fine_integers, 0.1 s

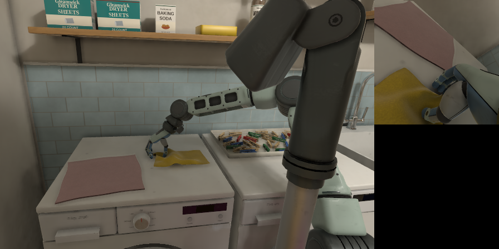R 794 348 863, -4 -2 -100, 5 100 -2, 40, tips 13 12 104, 18 64 105, 4 65 105, -11 65 102, -23 66 92. Camera -96 398 1294, 93 -18 -31, -18 -98 3
79434,34801,86279,-803,-30993,328,3970,1252,1205,10415,1792,6379,10518,354,6492,10485,-1093,6507,10225,-2321,6612,9165

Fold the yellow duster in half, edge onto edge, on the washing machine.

79561,34474,86169,-1618,-30984,432,3165,1252,1705,10415,1792,5879,10518,354,6093,10485,-1093,6007,10225,-2321,6112,9165
